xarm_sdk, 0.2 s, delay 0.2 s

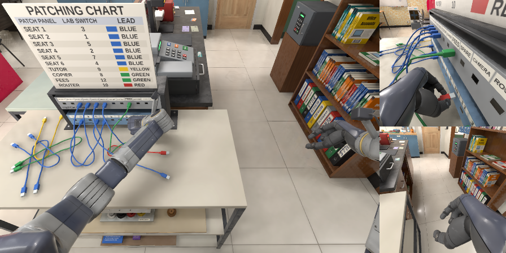R 458 -372 1058, 28 45 -85, 85 -53 0, 15, tips 15 25 124, 15 68 125, 6 43 74, -10 40 66, -22 39 59. L 688 218 896, 61 4 -79, 2 -100 -3, 1, tips 17 -36 124, 16 -59 125, 6 -45 62, -10 -43 56, -22 -42 51. Base. Head 0 47. Camera 113 -1 1494, 68 0 -73, 0 -100 0
right.set_servo_cartesian([458.3, -371.9, 1058.1, -180.0, -32.2, 57.8])
right.set_gripper_position(134)
right.move_thumb(15.4, 25.4, 124.4)
right.move_index(15.3, 67.9, 125.5)
right.move_middle(6.1, 43.0, 73.9)
right.move_ring(-9.8, 40.2, 65.8)
right.move_little(-21.5, 39.1, 59.2)
left.set_servo_cartesian([687.9, 217.8, 896.1, -177.5, -37.6, -0.3])
left.set_gripper_position(12)
left.move_thumb(16.6, -35.9, 124.4)
left.move_index(15.6, -59.4, 125.4)
left.move_middle(6.3, -45.0, 62.5)
left.move_ring(-9.9, -43.1, 55.7)
left.move_little(-21.7, -42.0, 51.0)
base.move(0.0, 0.0, 0.0)
head.move(0.0, 47.0)

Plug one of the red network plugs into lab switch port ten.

right.set_servo_cartesian([458.4, -371.9, 1058.0, -180.0, -32.1, 57.8])
right.move_thumb(15.5, 25.3, 124.4)
right.move_index(15.1, 67.2, 125.1)
right.move_middle(6.1, 43.1, 74.0)
right.move_ring(-9.8, 40.1, 65.8)
right.move_little(-21.3, 39.2, 59.2)
left.set_servo_cartesian([689.7, 217.8, 896.5, -177.6, -37.7, -0.3])
left.set_gripper_position(0)
left.move_thumb(17.2, -49.9, 119.4)
left.move_index(17.7, -45.6, 120.4)
left.move_middle(6.3, -45.1, 62.5)
left.move_ring(-10.1, -43.4, 55.5)
left.move_little(-21.3, -41.8, 51.2)
head.move(-0.2, 46.9)
